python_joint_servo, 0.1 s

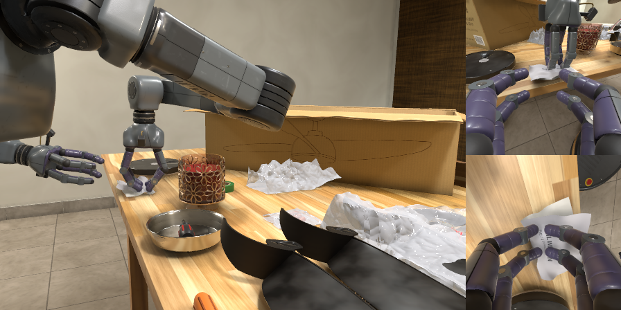R joints 59 38 -73 104 -111 91 119, 490 -25 16, -2 4 -100, -54 84 5, 8, tips 22 -16 172, 22 11 171, -22 12 172, -22 -12 171. L joints -37 73 5 128 149 -29 -9, 465 131 50, 40 -89 -23, -91 -41 0, 50, tips 22 35 176, 22 -34 176, -22 -34 176, -22 35 176. Torso joints 541. Camera -379 -660 296, 91 38 -18, 39 -92 0
right.servo_j([1.035, 0.668, -1.272, 1.820, -1.943, 1.596, 2.079])
right.gripper.move(0.008)
right.move_thumb(0.022, -0.016, 0.172)
right.move_index(0.022, 0.011, 0.171)
right.move_middle(-0.022, 0.012, 0.172)
right.move_ring(-0.022, -0.012, 0.171)
left.servo_j([-0.640, 1.279, 0.082, 2.230, 2.607, -0.503, -0.162])
left.gripper.move(0.050)
left.move_thumb(0.022, 0.035, 0.176)
left.move_index(0.022, -0.034, 0.176)
left.move_middle(-0.022, -0.034, 0.176)
left.move_ring(-0.022, 0.035, 0.176)
torso.move(0.541)

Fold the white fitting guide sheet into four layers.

right.servo_j([1.037, 0.666, -1.274, 1.819, -1.946, 1.598, 2.081])
right.gripper.move(0.046)
right.move_thumb(0.022, -0.035, 0.176)
right.move_index(0.022, 0.032, 0.176)
right.move_middle(-0.022, 0.033, 0.176)
right.move_ring(-0.022, -0.032, 0.176)
left.servo_j([-0.636, 1.279, 0.078, 2.229, 2.606, -0.503, -0.161])
